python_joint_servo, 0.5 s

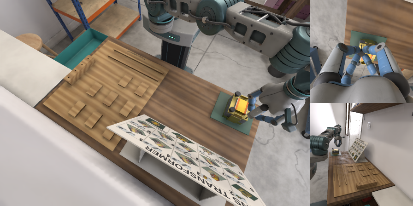R joints -17 -50 66 24 -21 90 -150, 404 552 126, 0 0 -100, -52 -85 0, 15, tips 0 -17 157, 18 0 157, 0 17 157, -16 0 157. Torso joints 591. Base. Camera 758 335 617, -37 -21 -91, -51 86 1
arm.servo_j([-0.295, -0.872, 1.160, 0.418, -0.375, 1.563, -2.623])
arm.gripper.move(0.015)
arm.move_thumb(0.000, -0.017, 0.157)
arm.move_index(0.018, 0.000, 0.157)
arm.move_middle(0.000, 0.017, 0.157)
arm.move_ring(-0.016, 0.000, 0.157)
torso.move(0.591)
base.move(0.000, 0.000, 0.000)

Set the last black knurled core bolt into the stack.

arm.servo_j([-0.300, -0.866, 1.178, 0.403, -0.376, 1.562, -2.624])
arm.gripper.move(0.000)
arm.move_thumb(0.000, -0.004, 0.150)
arm.move_index(-0.005, 0.000, 0.144)
arm.move_middle(0.000, -0.006, 0.143)
arm.move_ring(0.007, 0.000, 0.143)
